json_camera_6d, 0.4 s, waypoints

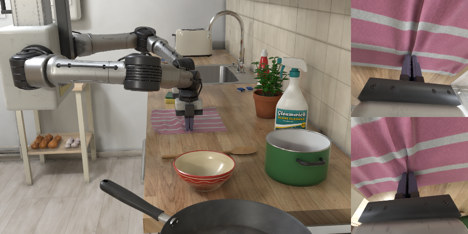R 49 35 1443, 3 95 32, 100 -4 5, 3. L 36 -38 1659, 2 95 31, -100 4 -4, 2. Base. Camera 1415, -2 -95 -32
{"right": {"position": [0.049, 0.035, 1.443], "rotation": [-0.057, -0.318, 0.947, 0.998, -0.042, 0.046], "gripper": 0.003}, "left": {"position": [0.036, -0.038, 1.659], "rotation": [0.054, 0.312, -0.949, -0.998, 0.040, -0.043], "gripper": 0.002}, "base": [0.000, 0.000, 0.000]}

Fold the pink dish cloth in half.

{"right": {"position": [0.033, 0.009, 1.433], "rotation": [-0.056, -0.317, 0.947, 0.998, -0.039, 0.046], "gripper": 0.005}, "left": {"position": [0.020, -0.064, 1.649], "rotation": [0.054, 0.314, -0.948, -0.998, 0.038, -0.045], "gripper": 0.003}, "base": [0.000, 0.000, 0.000]}
